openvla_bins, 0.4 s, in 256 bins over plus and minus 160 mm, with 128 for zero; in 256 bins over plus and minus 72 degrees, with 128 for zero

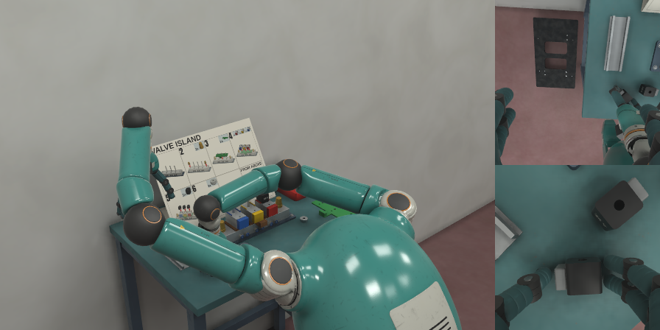R -97 299 1642, 5 79 62, 100 1 -8, 53, tips 0 -35 145, 12 35 146, -12 35 147. L -270 101 1514, 3 90 44, 79 -29 54, 126, tips 0 75 145, 12 -74 147, -12 -74 147. Base. Camera 1007, -3 -90 -44

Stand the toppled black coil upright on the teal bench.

128 131 126 172 128 124 113 128 128 128 128 128 128 128 128 128 128 128 128 128 128 128 255 128 128 128 128 128 128 128 128 128 128 128 128
